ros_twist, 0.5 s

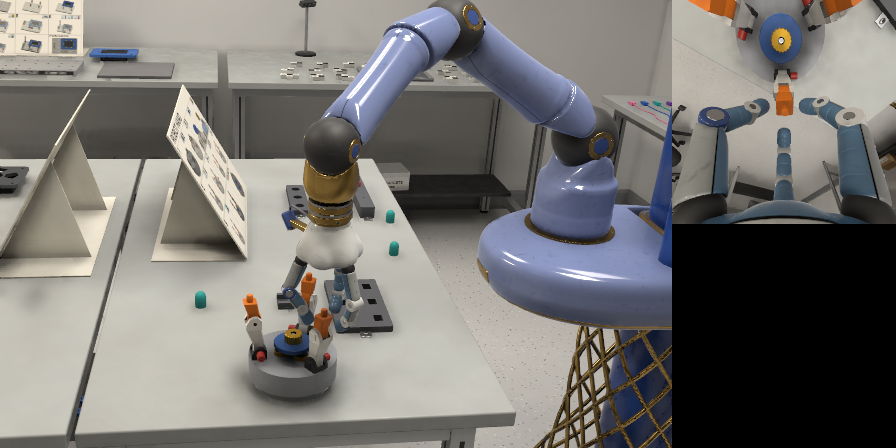R 537 272 972, -3 -3 -100, -100 -5 3, 39, tips 0 -28 146, 24 14 147, -23 13 146. Base. Camera 688 1241 1526, -15 -91 -39, -99 14 4

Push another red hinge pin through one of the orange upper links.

twist: {linear: {x: 0.001, y: 0.000, z: 0.064}, angular: {x: 0.00, y: 0.00, z: 0.00}}
gripper: {position: 0.040}
thumb: {thumb_x: 0.000, thumb_y: 0.000, thumb_z: 0.000}
index: {index_x: 0.000, index_y: 0.000, index_z: 0.000}
middle: {middle_x: -0.001, middle_y: 0.002, middle_z: -0.001}
cmd_vel: {linear: {x: 0.000, y: 0.000}, angular: {z: 0.000}}
